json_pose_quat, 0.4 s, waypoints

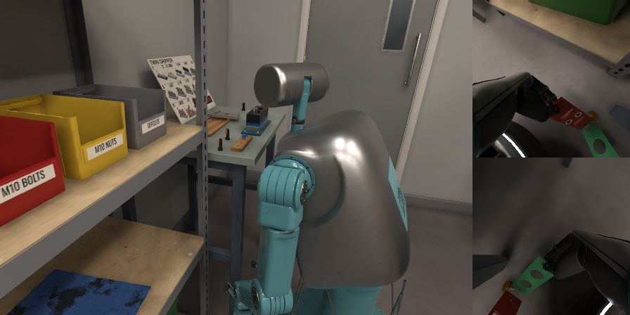R 321 -110 157, 11 50 -86, 1 -86 -50, 0, tips 15 42 123, 23 47 125, 7 48 124. L 329 103 182, -4 -49 -87, 0 -87 49, 0, tips 15 -40 123, 22 -51 125, 6 -52 125. Base. Camera 24 822 1210, 40 -83 -37, -89 -45 3
{"right": {"position": [0.321, -0.110, 0.157], "rotation": [0.261, -0.964, 0.008, -0.055], "gripper": 0.000, "thumb": [0.015, 0.042, 0.123], "index": [0.023, 0.047, 0.125], "middle": [0.007, 0.048, 0.124]}, "left": {"position": [0.329, 0.103, 0.182], "rotation": [0.251, 0.968, -0.007, -0.021], "gripper": 0.000, "thumb": [0.015, -0.040, 0.123], "index": [0.022, -0.051, 0.125], "middle": [0.006, -0.052, 0.125]}, "base": [0.000, 0.000, 0.000]}

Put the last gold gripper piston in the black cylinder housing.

{"right": {"position": [0.321, -0.116, 0.162], "rotation": [0.224, -0.973, 0.010, -0.053], "thumb": [0.020, 0.069, 0.108], "index": [0.018, 0.030, 0.116], "middle": [0.004, 0.034, 0.115]}, "left": {"position": [0.326, 0.131, 0.190], "rotation": [0.203, 0.979, -0.007, -0.022], "thumb": [0.022, -0.072, 0.106], "index": [0.019, -0.033, 0.115], "middle": [0.005, -0.037, 0.116]}}
